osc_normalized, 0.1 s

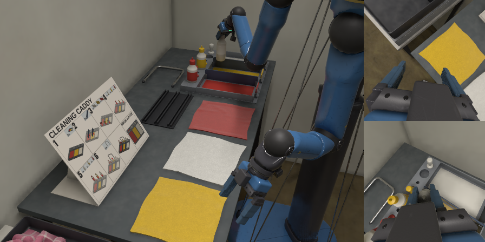R 101 -804 1026, 15 -65 -74, -98 -22 0, 30. L 417 360 979, 50 7 -86, 14 -99 0, 94. Base. Camera 689 977 1708, -17 -81 -56, -98 20 0

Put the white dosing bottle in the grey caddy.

[-0.049, -0.067, -0.001, 0.000, 0.000, -0.069, 1.00, 0.000, 0.000, 0.000, 0.000, 0.000, 0.000, -1.00, 0.000, 0.000, 0.000]
